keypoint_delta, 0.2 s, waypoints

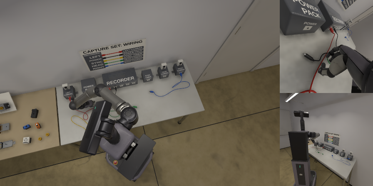R -399 1467 476, 1 100 -2, 86 0 51, 12, tips 14 22 91, 15 57 92, 6 36 62, -8 34 56. Base. Camera 1514, 1 93 38, 100 -1 0

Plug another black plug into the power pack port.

R496499510497500497499499510t500500501i499500500m500500500r500500499 B500500500
